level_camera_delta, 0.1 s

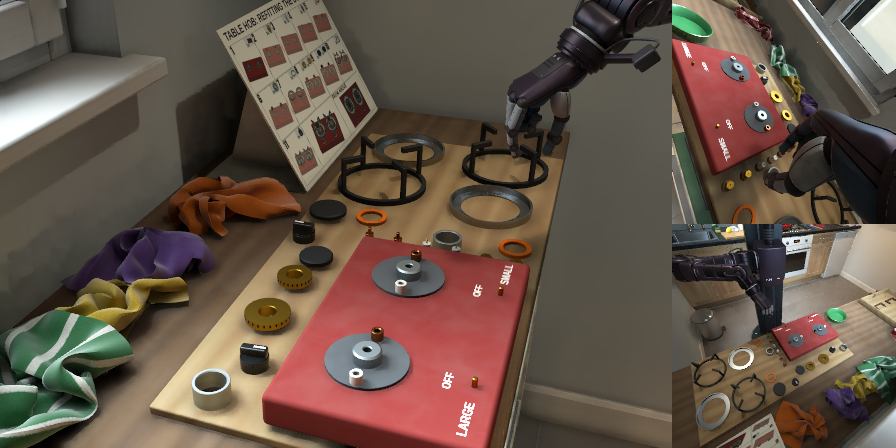R 246 379 873, 0 100 0, -98 0 -18, 17, tips 12 19 105, 13 60 105, 5 37 62, -9 34 56, -18 33 50. Base. Camera 586, 0 49 87, 100 0 0

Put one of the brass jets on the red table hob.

R500503501500505500499t500500500i499501500m500500500r500500500l500500500 B500500500
